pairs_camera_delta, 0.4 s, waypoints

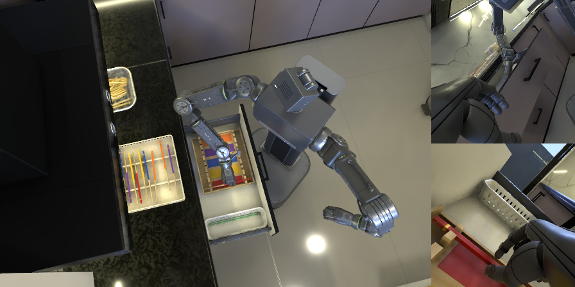R 82 198 1848, 9 50 86, 20 83 -51, 2, tips 19 26 105, 18 52 106, 4 29 64, -7 28 54, -17 30 50. L 512 308 1607, -30 17 94, 85 49 19, 36, tips 13 -15 105, 18 -63 105, 3 -64 106, -10 -64 102, -23 -66 92. Base. Camera 1847, -1 -33 -94

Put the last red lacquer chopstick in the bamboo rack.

R: position x=-80 y=-23 z=-118 rotation rx=+1.7 ry=+6.3 rz=+20.4 thumb thumb_x=+0 thumb_y=+0 thumb_z=+0 index index_x=+0 index_y=+0 index_z=+0 middle middle_x=+0 middle_y=+0 middle_z=+0 ring ring_x=+0 ring_y=+0 ring_z=+1 little little_x=+1 little_y=+0 little_z=+0 | L: position x=+0 y=+0 z=+0 grip=+1 thumb thumb_x=+0 thumb_y=+1 thumb_z=-1 index index_x=+0 index_y=+0 index_z=+0 ring ring_x=+0 ring_y=+0 ring_z=+0 little little_x=+0 little_y=+0 little_z=+0 | base forward=+0 left=+0 turn_left=+0.0
